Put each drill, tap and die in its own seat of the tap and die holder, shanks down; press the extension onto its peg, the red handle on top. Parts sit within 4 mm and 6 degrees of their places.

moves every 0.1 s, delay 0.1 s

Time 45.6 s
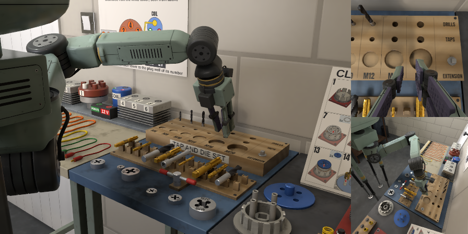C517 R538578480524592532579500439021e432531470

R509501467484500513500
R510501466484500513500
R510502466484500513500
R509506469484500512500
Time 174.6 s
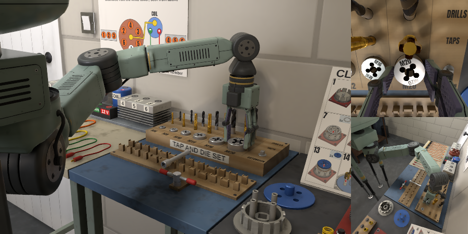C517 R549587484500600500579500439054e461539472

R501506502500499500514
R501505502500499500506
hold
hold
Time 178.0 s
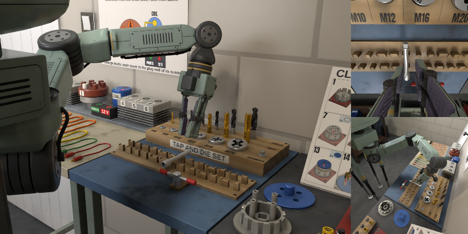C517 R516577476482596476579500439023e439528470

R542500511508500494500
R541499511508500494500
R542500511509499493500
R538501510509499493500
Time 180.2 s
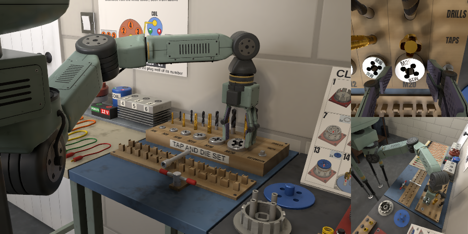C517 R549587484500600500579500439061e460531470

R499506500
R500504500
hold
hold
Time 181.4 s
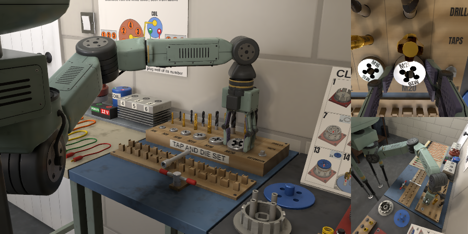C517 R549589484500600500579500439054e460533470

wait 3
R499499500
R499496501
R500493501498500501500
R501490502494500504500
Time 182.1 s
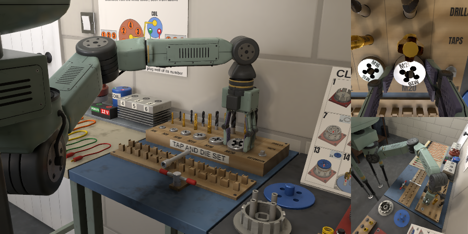C517 R549588484500600498579499439054e460532470

R502491503491500506500
R502494502490500507500
R501495501493500505500
hold
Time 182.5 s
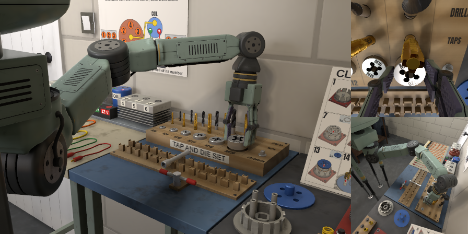C517 R549586485492599487580498439054e467534469

R500497500499500501500
hold
hold
hold
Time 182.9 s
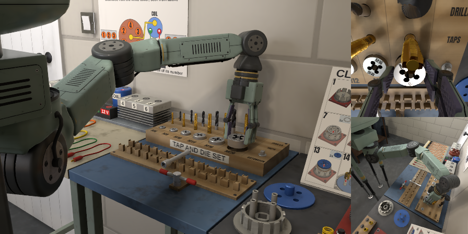C517 R549585485490598485580498439054e469534469

R500502500
R500504500
R500507499
R499507499
R499506499
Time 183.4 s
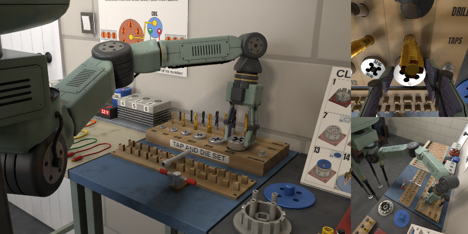C517 R550587485490598485580498439054e469535469

R500503500
R500501500
R500501500500500500515
R500501500500500500506
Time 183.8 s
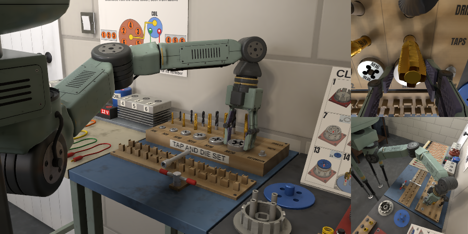C517 R549589485491598485580498439054e468536469

hold
hold
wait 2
R500499500
R499494500
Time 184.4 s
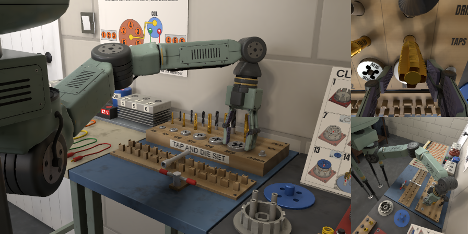C517 R549589485491598485580498439060e469536469

R497487499
R487481496
R476479494499500501460
R467485492497500502460
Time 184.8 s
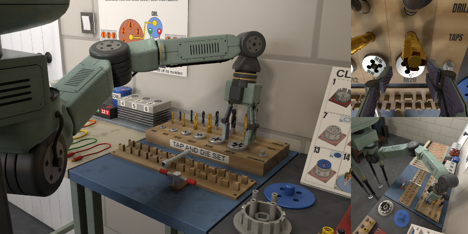C517 R547585484491598485580498439060e466534469

R464492491496500503460
R462496491496500504461
R462496490496501504500
R463496489496501503500
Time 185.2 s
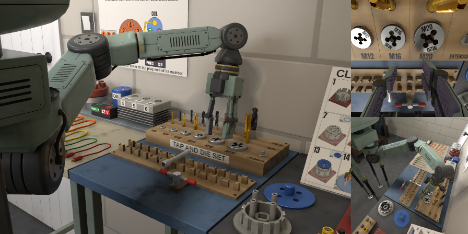C517 R533580481487597481580499440039e453530470

R463497489496500503500
R464502491496500504500
R469509493496500504500
R478515495496500504500
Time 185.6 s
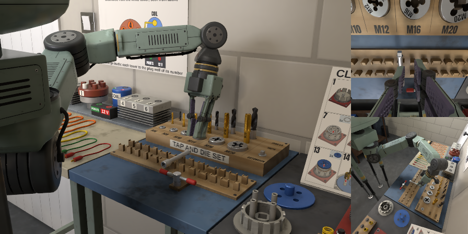C517 R518579476483596477579499439016e440529470

R487517497497500503500
R495514498497500503500
R499510499
R501505500
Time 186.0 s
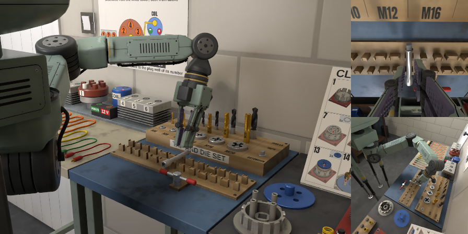C517 R511585475479594472579500439016e436532471

hold
hold
R500504500
R500507501
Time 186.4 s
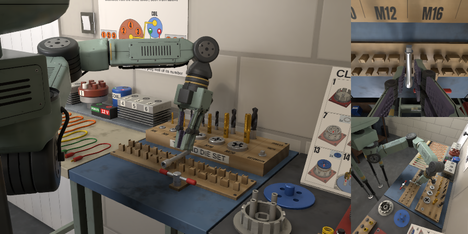C517 R511587475478593472579500439016e437533471

R499509501
R500509500
R499508499
R499506500
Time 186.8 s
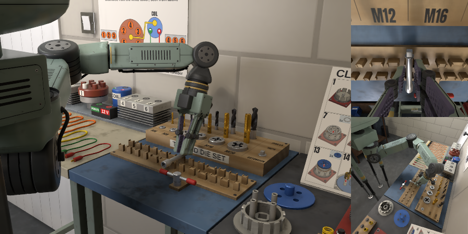C517 R511591475478593472579500439016e437535472

R499504501
hold
R500501501500500500492
R500501500500500500492
R500501500500500500492
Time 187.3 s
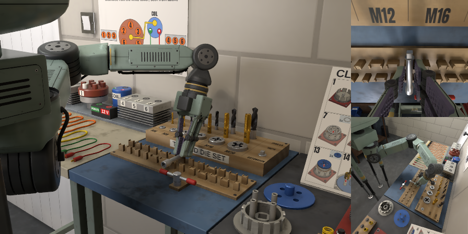C517 R511591475478593472579500439016e436535472

R501501500500500500487
hold
R500501500
hold
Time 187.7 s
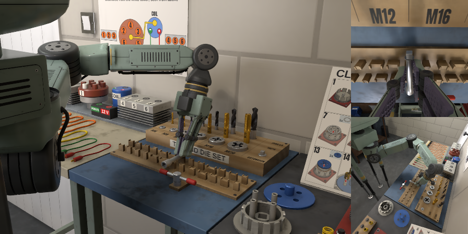C517 R511592475478593472579500439011e436535472

hold
R499492499505500496500
R498483497511500491500
R498473496515500488500
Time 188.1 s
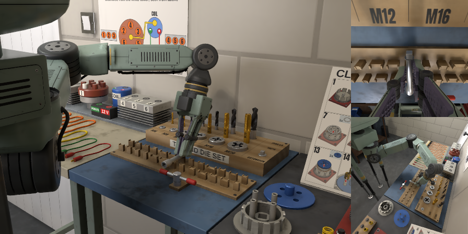C517 R511591475480594474579500439011e435534471

R500468496516500488500
R508467496515500488500e481482489
R518469496515500488500e490486492
R530474496516500487500e504498500
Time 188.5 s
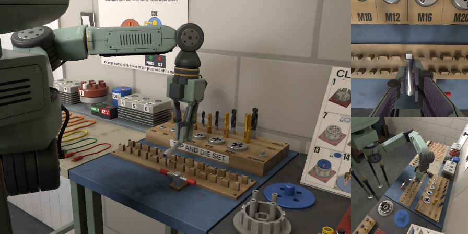C517 R512579473497600496579500439011e424526466

R538481496516500488500e514506506
R542486496515500487500e521511509
R543488495516500487500e522506507
R543489495516500487500e522498503
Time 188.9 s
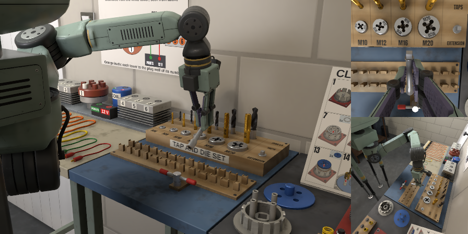C517 R526570472514597519579500439011e429526468

R543489494517501487500e525500503
R541490495516501487500e526508505
R540491494516500487500e525504503
R537493495516500487500
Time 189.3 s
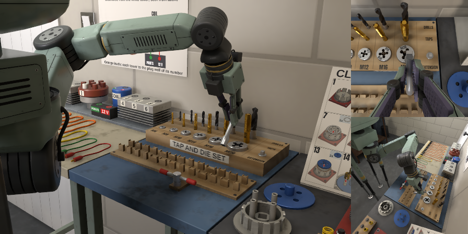C517 R544565470531586541579500439011e439528470

R534495496517500487500e523503501
R527498500517500487500e519515505
R521502503516500487500e514515505
R513506504516500487500
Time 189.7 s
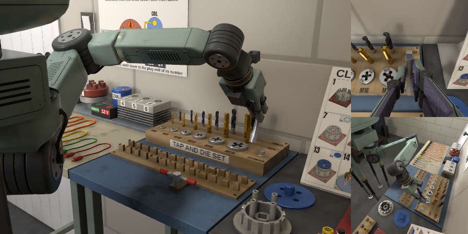C517 R558563469545567559579500439011e449530470

R506510503516500488500
R500515500515500489500
R497515498512500491500
R497511498507500494500
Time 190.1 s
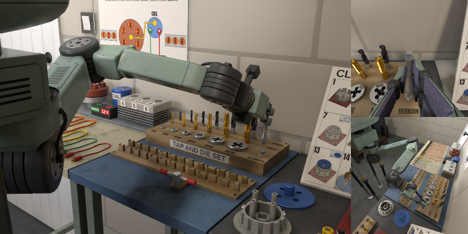C517 R562567470555543572579500439011e450533472

R499507499
R500504500
hold
R500500500
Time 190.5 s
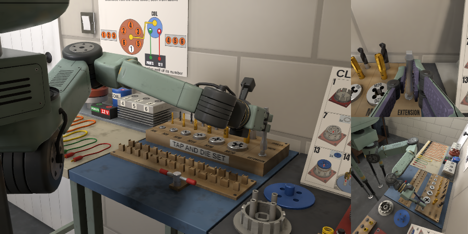C517 R561570469557536574579499439011e451536472

hold
hold
R499501500501500500500
R499502501
R499503500
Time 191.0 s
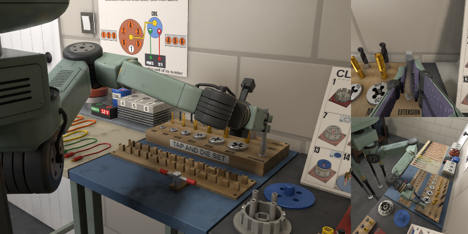C517 R561571469557536574579500439011e451536472

R500504500
R500506499
R500506500
R500504500
